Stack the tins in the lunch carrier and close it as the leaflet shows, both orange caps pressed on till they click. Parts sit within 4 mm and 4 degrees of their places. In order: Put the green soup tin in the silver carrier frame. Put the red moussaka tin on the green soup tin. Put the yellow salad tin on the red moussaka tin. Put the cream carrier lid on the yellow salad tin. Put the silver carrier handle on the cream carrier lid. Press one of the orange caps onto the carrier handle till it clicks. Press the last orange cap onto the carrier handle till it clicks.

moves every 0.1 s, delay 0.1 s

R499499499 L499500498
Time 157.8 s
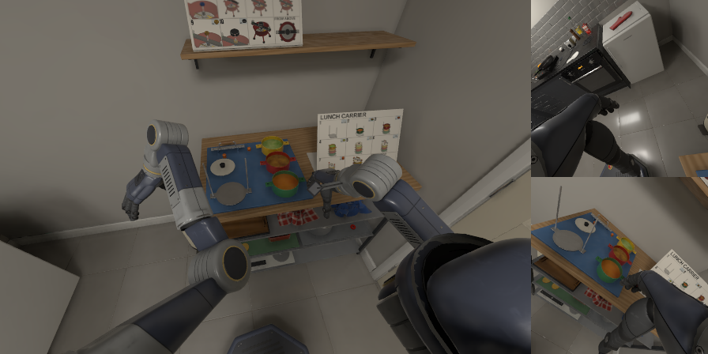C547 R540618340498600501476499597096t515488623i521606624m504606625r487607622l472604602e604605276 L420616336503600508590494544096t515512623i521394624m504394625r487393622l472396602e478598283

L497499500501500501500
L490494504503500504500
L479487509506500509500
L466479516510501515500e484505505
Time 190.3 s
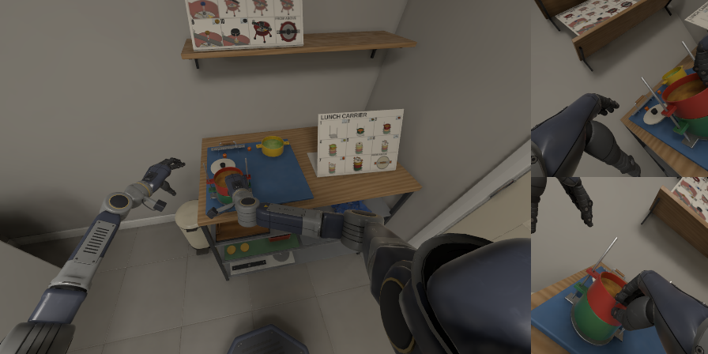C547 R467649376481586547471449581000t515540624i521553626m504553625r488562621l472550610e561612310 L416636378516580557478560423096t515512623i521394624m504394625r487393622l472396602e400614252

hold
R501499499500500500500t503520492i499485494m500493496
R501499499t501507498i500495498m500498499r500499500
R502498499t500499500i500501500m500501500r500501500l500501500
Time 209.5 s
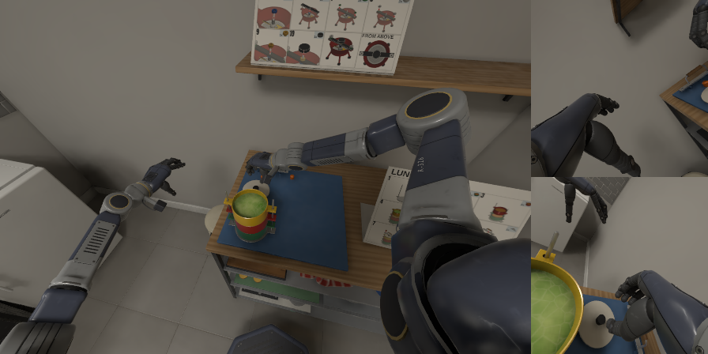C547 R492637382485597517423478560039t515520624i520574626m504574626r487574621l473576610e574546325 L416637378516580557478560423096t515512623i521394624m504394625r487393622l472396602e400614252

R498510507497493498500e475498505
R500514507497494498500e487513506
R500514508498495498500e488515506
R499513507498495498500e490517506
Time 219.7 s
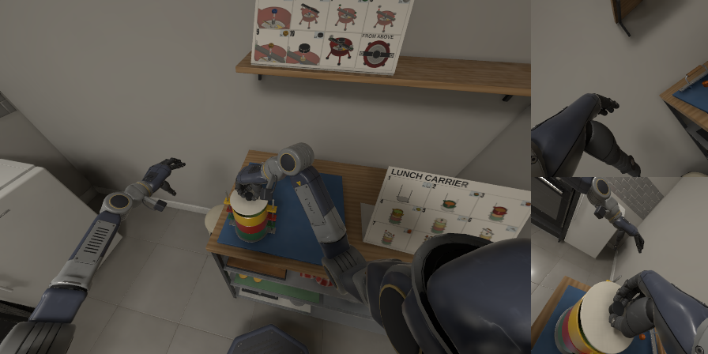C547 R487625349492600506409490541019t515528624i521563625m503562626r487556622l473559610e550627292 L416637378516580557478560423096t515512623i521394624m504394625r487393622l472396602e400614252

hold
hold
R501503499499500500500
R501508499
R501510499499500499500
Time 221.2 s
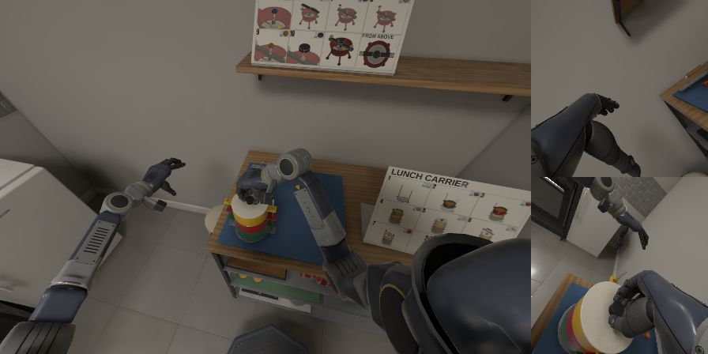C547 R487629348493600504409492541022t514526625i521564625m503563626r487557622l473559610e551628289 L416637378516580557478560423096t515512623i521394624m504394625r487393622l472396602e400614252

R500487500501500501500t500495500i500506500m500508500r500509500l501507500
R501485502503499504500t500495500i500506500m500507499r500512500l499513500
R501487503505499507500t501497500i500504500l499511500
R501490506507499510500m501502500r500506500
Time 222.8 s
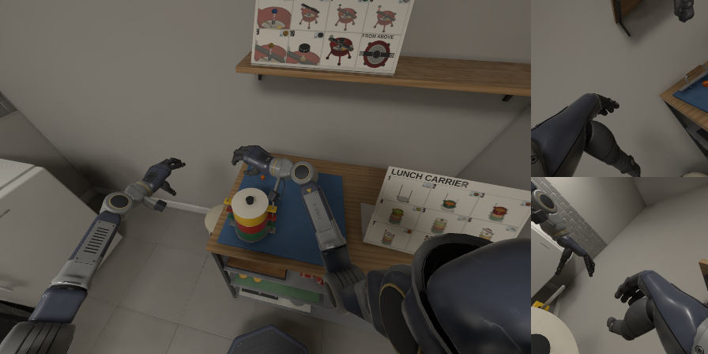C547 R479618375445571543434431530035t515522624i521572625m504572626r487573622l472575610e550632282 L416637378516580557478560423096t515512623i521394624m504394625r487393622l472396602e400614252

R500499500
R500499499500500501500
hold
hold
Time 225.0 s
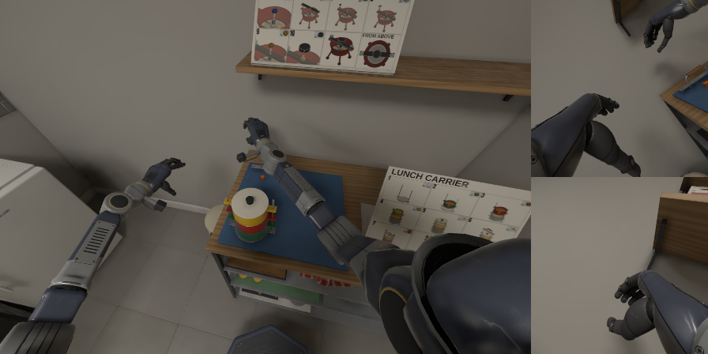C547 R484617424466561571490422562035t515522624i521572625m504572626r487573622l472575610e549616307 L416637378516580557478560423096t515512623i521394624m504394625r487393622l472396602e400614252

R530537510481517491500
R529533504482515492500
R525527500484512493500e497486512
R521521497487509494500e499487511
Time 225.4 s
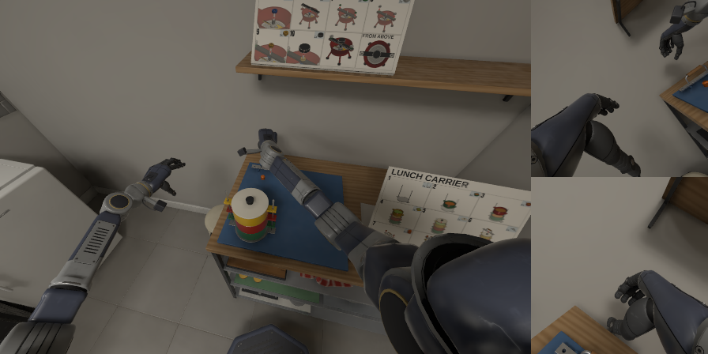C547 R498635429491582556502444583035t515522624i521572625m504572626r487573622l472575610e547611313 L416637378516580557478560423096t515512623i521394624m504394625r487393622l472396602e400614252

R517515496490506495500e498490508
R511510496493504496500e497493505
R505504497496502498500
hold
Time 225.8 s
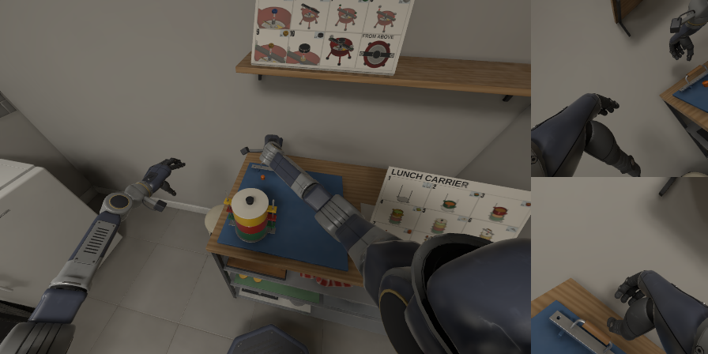C547 R505643428503591542507457590035t515522624i521572625m504572626r487573622l472575610e547607316 L416637378516580557478560423096t515512623i521394624m504394625r487393622l472396602e400614252

hold
hold
R501506499
R501513499
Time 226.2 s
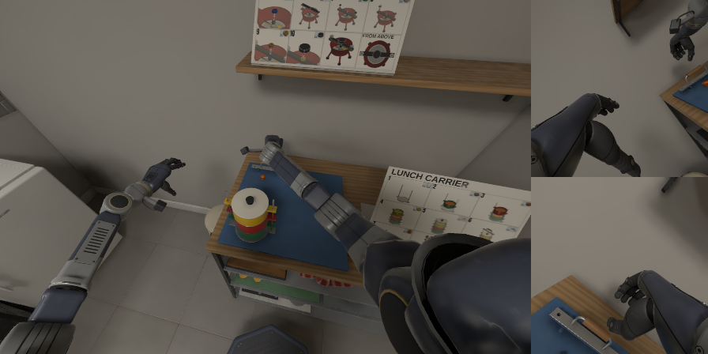C547 R506644428503591541507459591035t515522624i521572625m504572626r487573622l472575610e547607316 L416637378516580557478560423096t515512623i521394624m504394625r487393622l472396602e400614252

R500520498
R499523498501500500500
R500524498
R501522498
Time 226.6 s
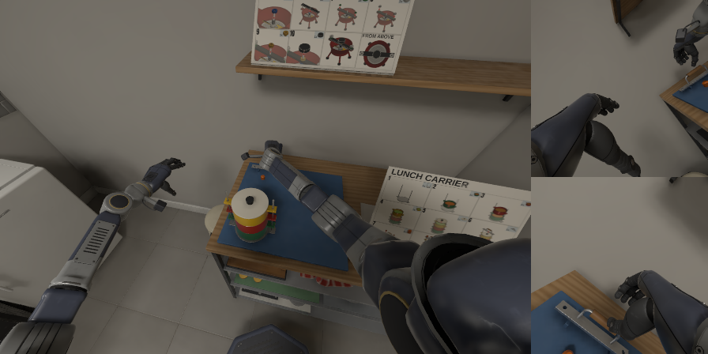C547 R505650428503591541507459591035t515522624i521572625m504572626r487573622l472575610e545607316 L416637378516580557478560423096t515512623i521394624m504394625r487393622l472396602e400614252

R501519498
R501514498
R500507499
R501501499
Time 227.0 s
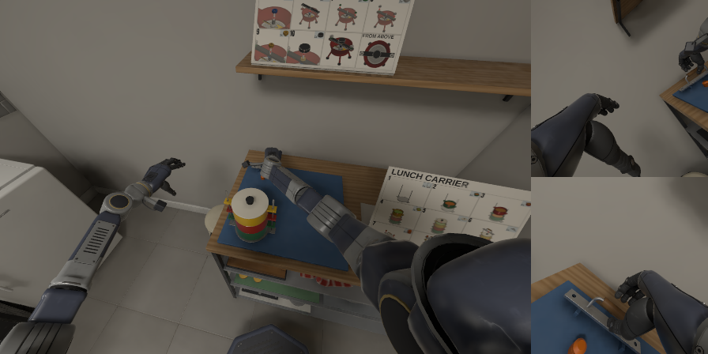C547 R506660428504591542507458590035t515522624i521572625m504572626r487573622l472575610e542607315 L416637378516580557478560423096t515512623i521394624m504394625r487393622l472396602e400614252

hold
hold
Rt500504500i500496500m500495500r500496500l500497500
Rt500505500m500494500r500495500l500496500
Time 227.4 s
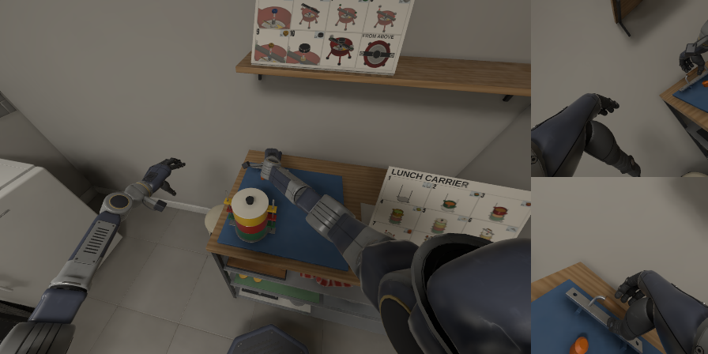C547 R506661428504591542507458590035t515522624i521572625m504572626r487573622l472575610e541607316 L416637378516580557478560423096t515512623i521394624m504394625r487393622l472396602e400614252

Rt500505500i500495500m500494500r500495500
Rt500505500i500495500m500494500r500495500l500495500
Rt500504500i500495500m500494500r500495500l500495500
Rt500504500i500495500m500494500r500495500l500495500
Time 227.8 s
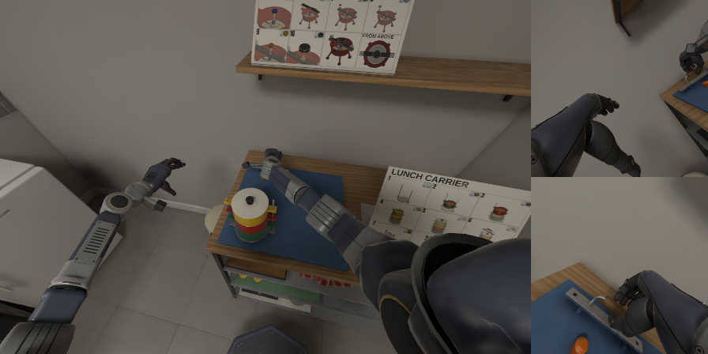C547 R506661428504591542507458590021t515528624i521565625m504564626r487566622l472569610e541607316 L416637378516580557478560423096t515512623i521394624m504394625r487393622l472396602e400614252

Rt500504500i500495500m500494500r500495500l500494500
Rt500504500i500495500m500494500r500495500l500494500
Rt499500500i500495500m500494500r500495500l500494500
Rt500504499i500498500m500498499r500493500l500493500
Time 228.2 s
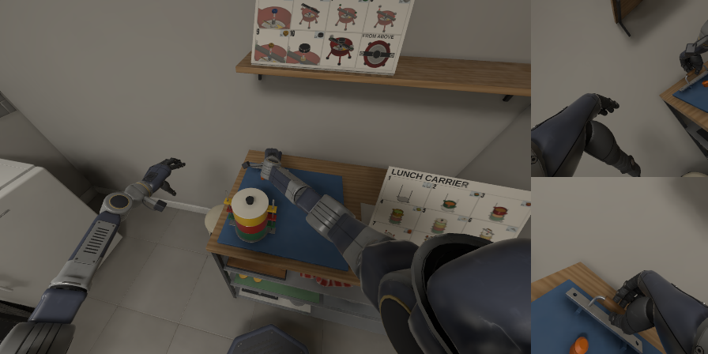C547 R506661428504591542507458590013t515531625i521561626m504558626r487560622l472562610e541607316 L416637378516580557478560423096t515512623i521394624m504394625r487393622l472396602e400614252

Rt501511497i499496498m500498498
Rt501517494i499494497m500497497
Rt501517494r501497499
Rt501516495i500492498m500495498r501496498l500499500
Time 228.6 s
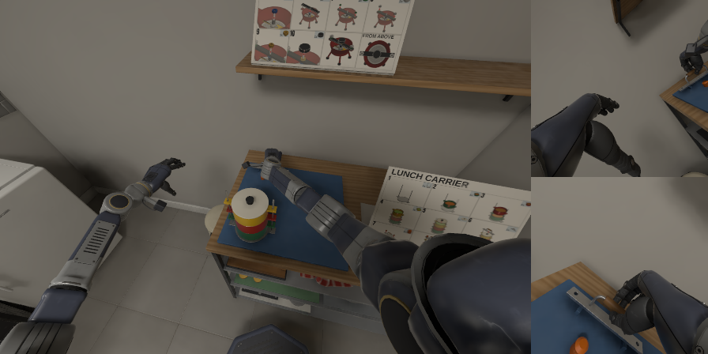C547 R506661428504591542507458590011t516533624i521560625m504557625r487555622l472556610e541607316 L416637378516580557478560423096t515512623i521394624m504394625r487393622l472396602e400614252

Ri500491497
Ri500490497r500497499
Rt499515495r500498499
R501495498
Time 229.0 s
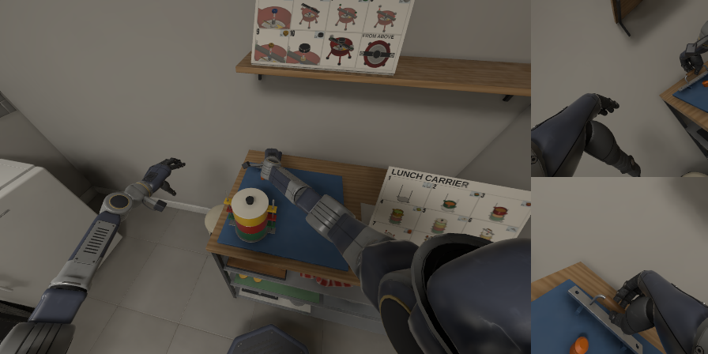C547 R506661428504591542507458590011t516533624i521560625m504557625r487554622l472555610e541607316 L416637378516580557478560423096t515512623i521394624m504394625r487393622l472396602e400614252

R501490498
R501482498
R501476498
R500477498
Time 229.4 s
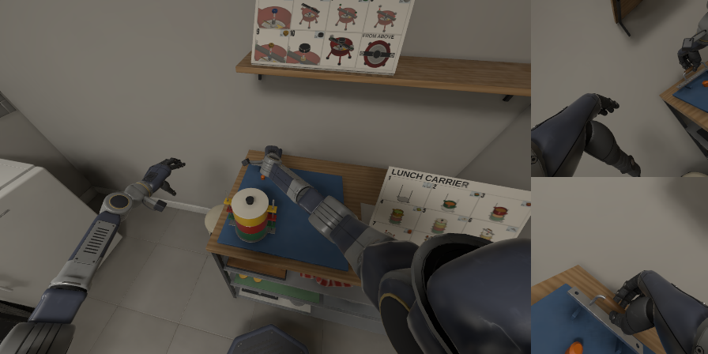C547 R506656427503591542507458590011t516533624i521560625m504557625r487554622l472555610e543608315 L416637378516580557478560423096t515512623i521394624m504394625r487393622l472396602e400614251

R501483499
R501490499
hold
hold
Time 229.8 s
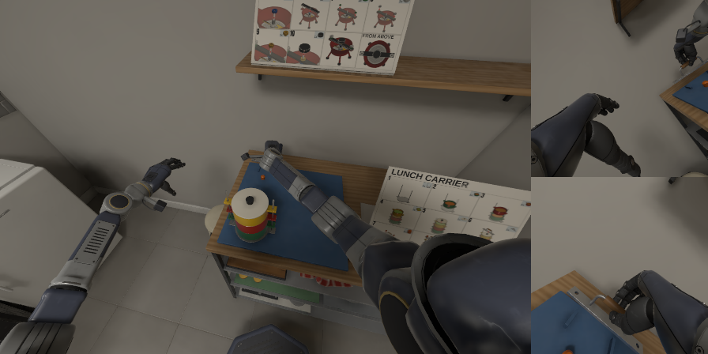C547 R506650428503591542507458590011t516533624i521560625m504557625r487554622l472555610e545608315 L416637378516580557478560423096t515512623i521394624m504394625r487393622l472396602e400614252

hold
R499493492
R497486484
R494478474e513511490
R492472465
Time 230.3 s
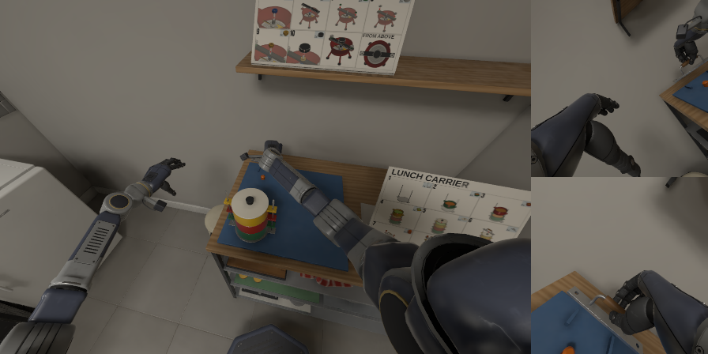C547 R505648424503591542507458590011t516533624i521560625m504557625r487554621l472555610e547610313 L416637378516580557478560423096t515512623i521394624m504394625r487393622l472396602e400614251

R491468459
R491466458500499500500
R491465458
R490465458499499500500
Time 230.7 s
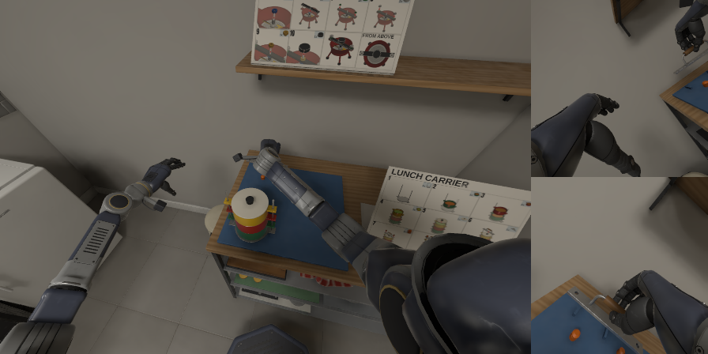C547 R501635408503591542507457590011t516533624i521560625m504557625r487554621l472555610e552617307 L416636378516580557478560423096t515512623i521394624m504394625r487393622l472396602e400614252

R491465459499499500500e501502497
R491464460500498500500t498515495
R491465459
R490467457499499500500
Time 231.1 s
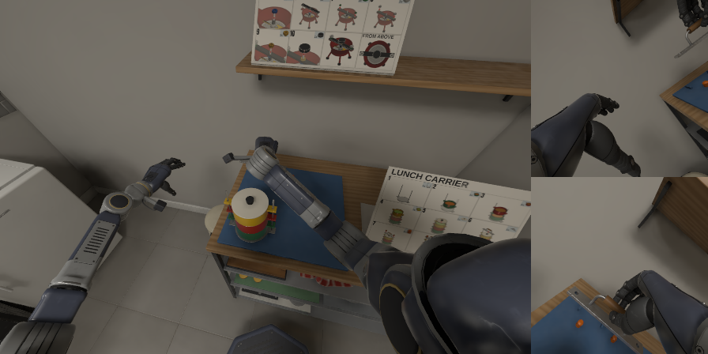C547 R497619391502591542505457590011t516533624i521560625m504557625r487554621l472555610e553619303 L416637378516580557478560423096t515512623i521394624m504394625r487393622l472396602e400614252

R489470455499499500500
R489473453e491497504
R489480450500499500500e490498503
R488486449499498500500e488500500
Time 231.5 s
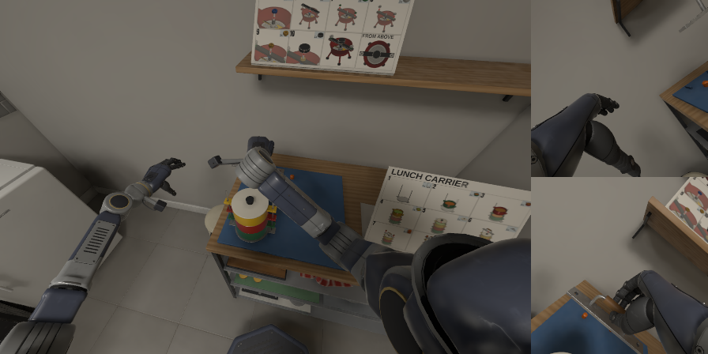C547 R492607371501591542504458591010t515533624i521560625m504557625r487555622l472555610e550619304 L416637378516580557478560423096t515512623i521394624m504394625r487393622l472396602e400614252

R488499452e489505494
R490510458e493509488
R494517474e499511486
R498517490500500500500e504509487
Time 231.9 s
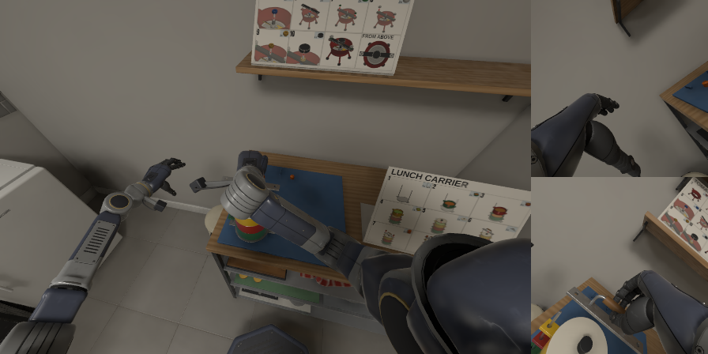C547 R487606351500591542502458591010t515533624i521560625m504557625r487555622l472555610e546622301 L416637378516580557478560423096t515512623i521394624m504394625r487393622l472396602e400614252

R500511498
hold
hold
hold
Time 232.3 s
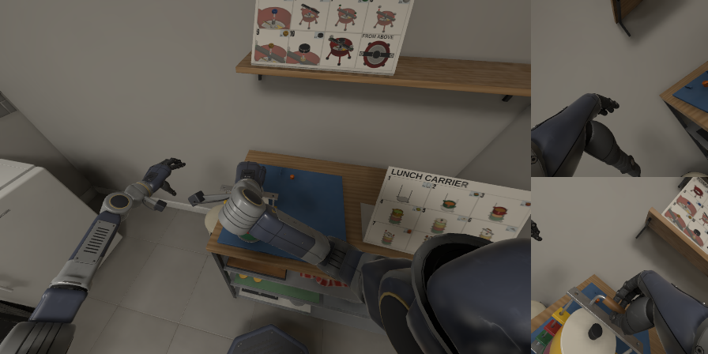C547 R486611349500591542502458591010t515533624i521560625m504557625r487555622l472555610e547624297 L416637378516580557478560423096t515512623i521394624m504394625r487393622l472396602e400614252

R501503498
R502507498
R502509499
R501509499
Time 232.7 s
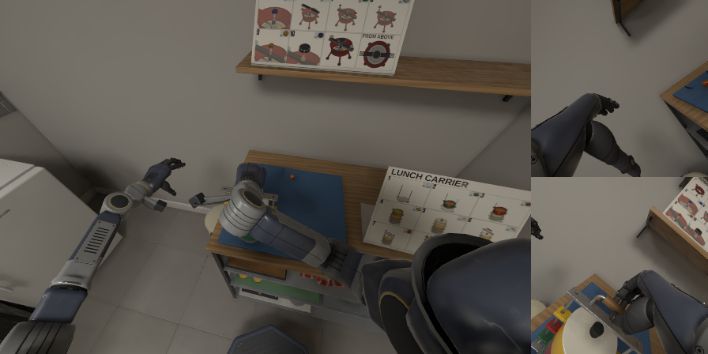C547 R487613349500591541502459591010t515533624i521560625m504557625r487555622l472555610e548625295 L416637378516580557478560423096t515512623i521394624m504394625r487393622l472396602e400614252

R501509499
R501509499
R501509499
R501507499
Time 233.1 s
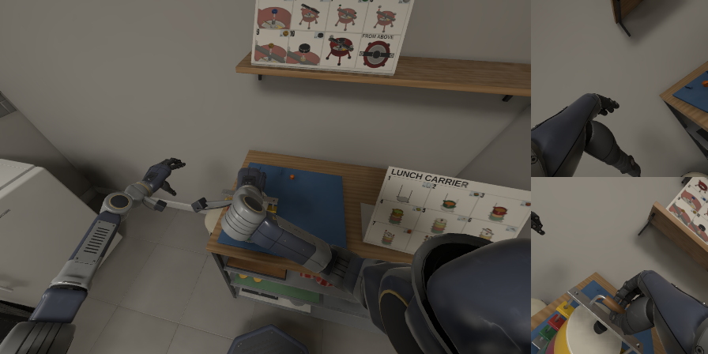C547 R487616349500591542502458591010t515533624i521560625m504557625r487554622l472555610e549627292 L416637378516580557478560423096t515512623i521394624m504394625r487393622l472396602e400614252

R501504499
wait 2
Rt499508498i500495498m500498499r500499500
Rt500499500i500499500m500499500r500499500
Rt500498500i500501500m500502500r500502500l500502500
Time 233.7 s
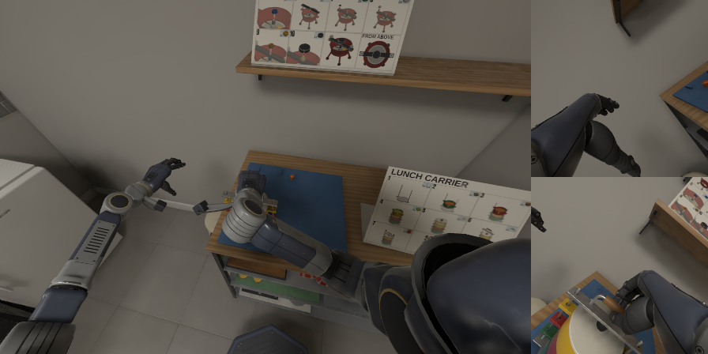C546 R487619349500591542502458591012t516532624i521560625m504557626r487555622l472555610e550628290 L416637378516580557478560423096t515512623i521394624m504394625r487393622l472396602e400614252

R501498499t500497500i500503500m500503500r500503500l500503500
R501492499t500497500i500504500m500504500r500504500l500505500
R501484501t500493500i500508500m500510500r500508499l500508500
R503477511499499500500t500491500i500508500m500511500r500513500l500512500
R505475523497497500500r500512500l500509500
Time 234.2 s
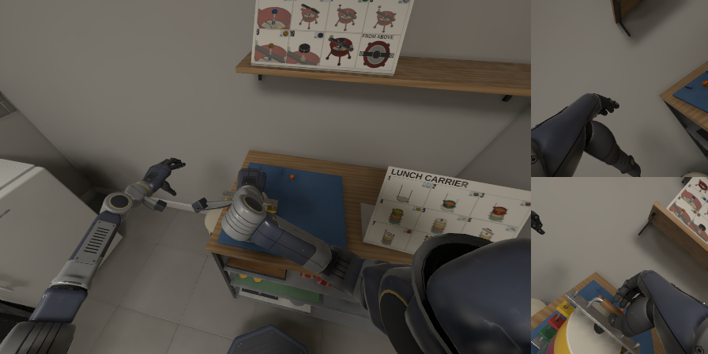C546 R487616349500591542502458591022t515527624i521565626m504563626r487560621l473560610e549627293 L416637378516580557478560423096t515512623i521394624m504394625r487393622l472396602e400614252

R508487536496494499500t500498500l500508500e507486522
R510502545495492499500l500505499
R511515546495491499500
R510524543495490499500l500502500
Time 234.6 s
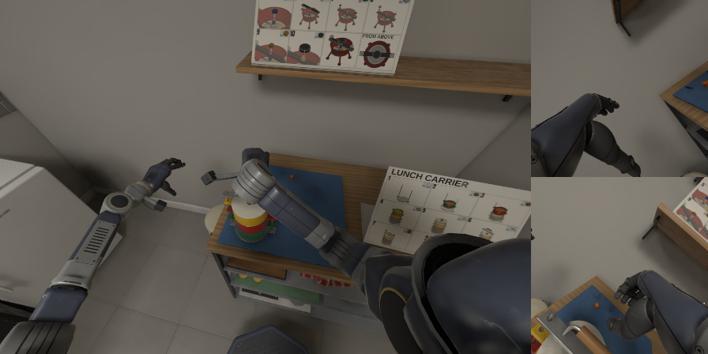C547 R489611364498593536494464593034t515522624i521571626m504571626r487571621l473572609e551621301 L416637378516580557478560423096t515512623i521394624m504394625r487393622l472396602e400614252

R509530540495491499500
R508534538495491499500
R508536537495492499500
R508536537496492500500e508492508
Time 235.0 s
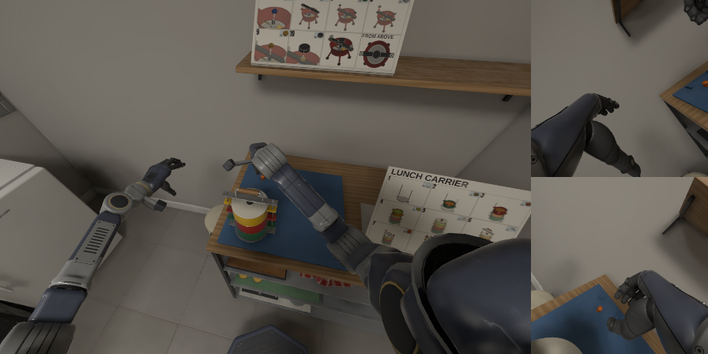C547 R493623382496596527480473594034t515522624i521571626m504571626r487572621l473574609e555620302 L416637378516580557478560423096t515512623i521394624m504394625r487393622l472396602e400614252

R508535537496493500500
R509534537496493499500
R508534537497494499500
R507535537498495500500
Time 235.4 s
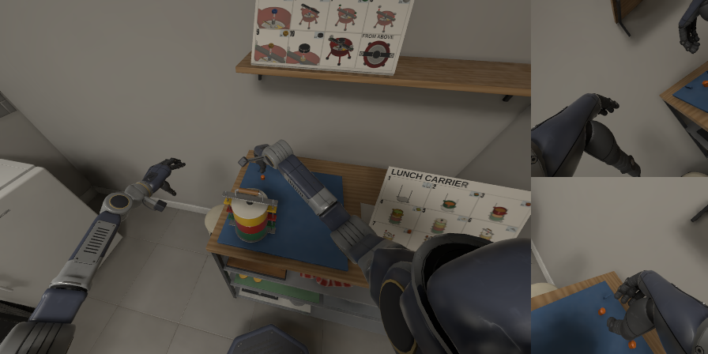C547 R496639398495598519469480593034t515522624i521571626m504571626r487572621l473574609e557616307 L416637378516580557478560423096t515512623i521394624m504394625r487393622l472396602e400614252

R506536533498495500500
R506535527498496500500
R504529516
R502521506
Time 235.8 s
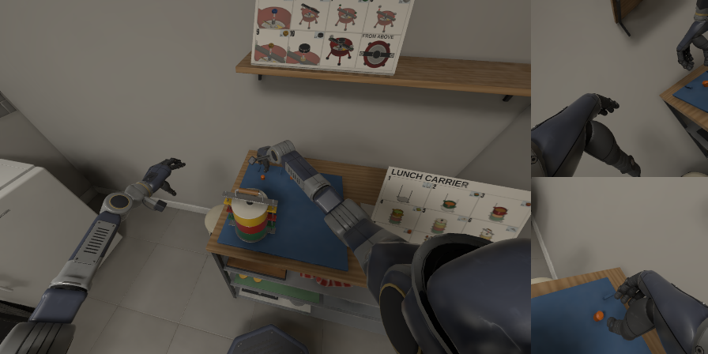C547 R498654413494599514463485592034t515522624i521571626m504571626r487572621l473574609e552608315 L416637378516580557478560423096t515512623i521394624m504394625r487393622l472396602e400614252

R501512500501499499500
hold
R500500498500500500500
hold
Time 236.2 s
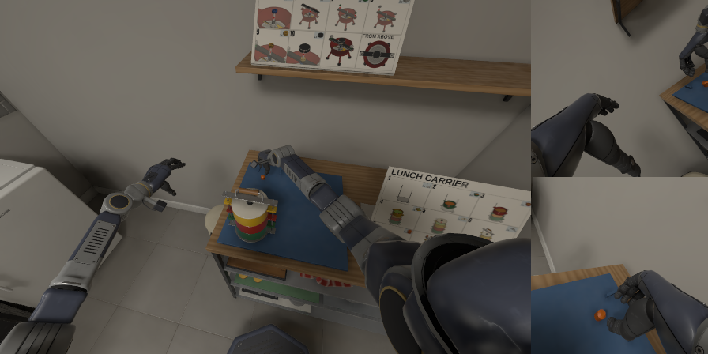C547 R499660415494599514462485591034t515522624i521571626m504571626r487572621l473574609e550607316 L416637378516580557478560423096t515512623i521394624m504394625r487393622l472396602e400614252

R500501498
R498505497
R496511496
R496517496
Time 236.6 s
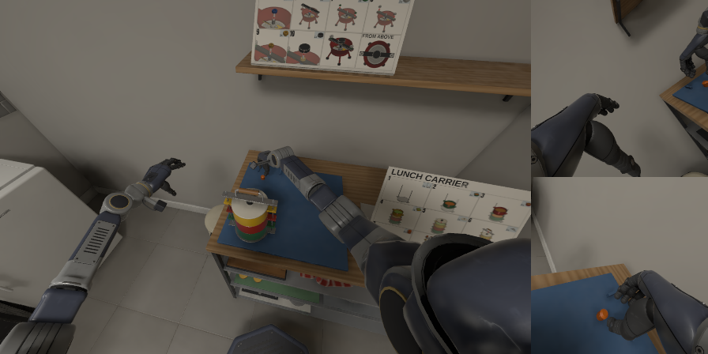C547 R498661415494599514462485591034t515522624i521571626m504571626r487572621l473574609e550608315 L416637378516580557478560423096t515512623i521394624m504394625r487393622l472396602e400614252

R497520496
R498518497
R500514498
R501507499
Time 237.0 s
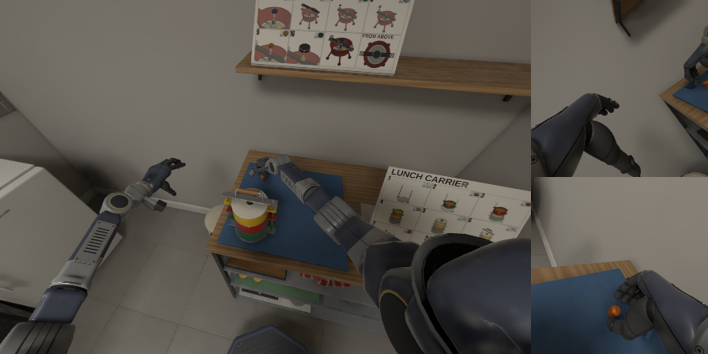C547 R497670414494599514462485591034t515522624i521571626m504571626r487572621l473574609e546608315 L416637378516580557478560423096t515512623i521394624m504394625r487393622l472396602e400614252

hold
Rt500501500
hold
Rt500505500i500495500m500495500r500496500l500496500
Rm500494500r500495500
Rt500506500i500494500m500494500r500495500l500496500
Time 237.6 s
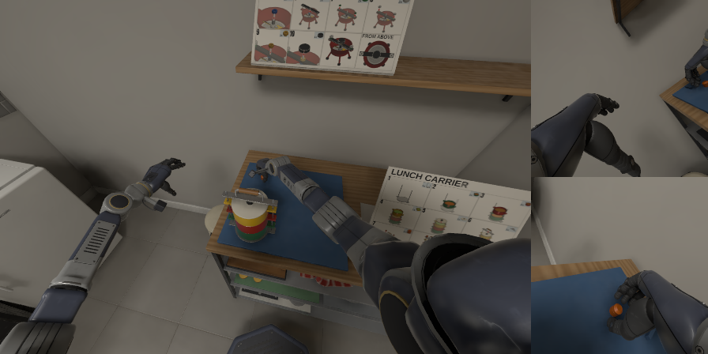C547 R497671414494599514462485591033t515522625i521570626m504570626r487571621l473573609e545608315 L416637378516580557478560423096t515512623i521394624m504394625r487393622l472396602e400614252

Rt500505500i500494500m500494500r500495500l500495500
Rt500505500i500494500m500494500r500495500l500495500
Rt500505500i500494500m500494500r500495500l500495500
Rt500505500i500494500m500494500r500495500l500494500
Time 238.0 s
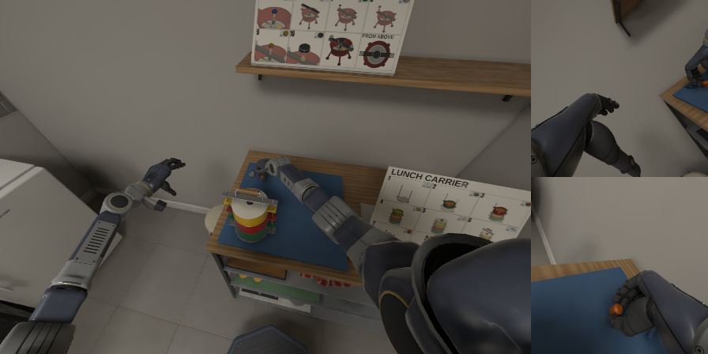C547 R497671414494599514462485591018t515528625i521562626m504561626r487564622l473567610e545608315 L416637378516580557478560423096t515512623i521394624m504394625r487393622l472396602e400614252

Rt500501500i500494500r500495500l500494500
Rt500505499i500497499m501498499r500492500l500491500
Rt500511497i499496498m501497498
Rt501518494i499494497m501496497
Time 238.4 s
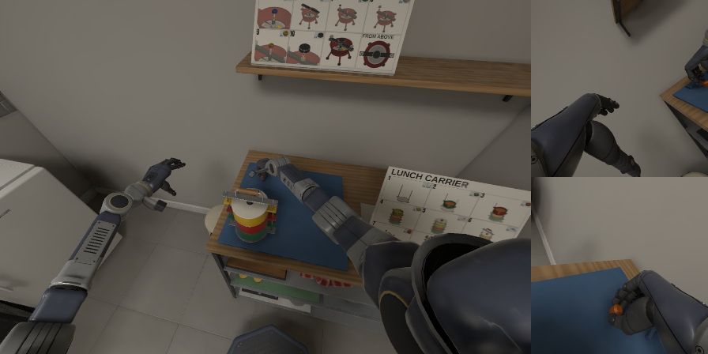C547 R497671414494599514462485591014t515529625i521557626m504558626r487557622l473559610e546608315 L416637378516580557478560423096t515512623i521394624m504394625r487393622l472396602e400614252

Rt501518494i499493497
Rt501513496
Rt500509498i500493498
hold
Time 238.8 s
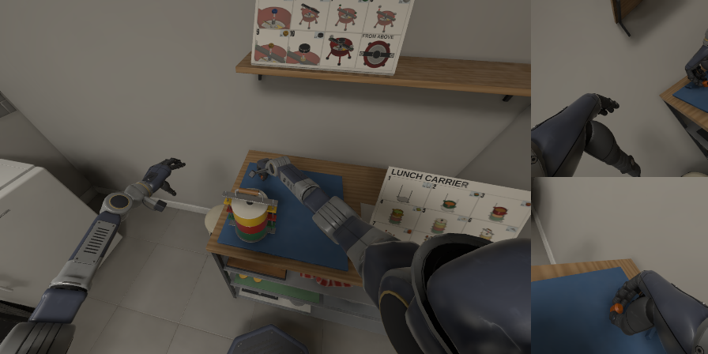C547 R497671414494599514462485591012t516533624i521559626m504560626r487553622l473554610e546608315 L416637378516580557478560423096t515512623i521394624m504394625r487393622l472396602e400614252

Rt500510497
Ri499494498
R500495498
R500491498
